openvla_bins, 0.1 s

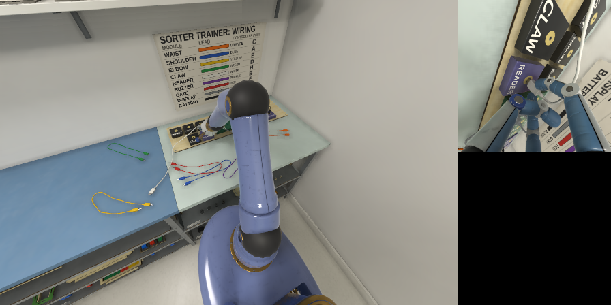R -131 -130 888, -30 0 95, -27 -96 -9, 21, tips 0 28 101, 14 1 143, -14 3 145. Base. Camera 654, 0 -64 -77

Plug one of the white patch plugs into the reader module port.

128 128 128 128 128 128 11 128 128 128 128 128 128 128 128 128 128 128 128
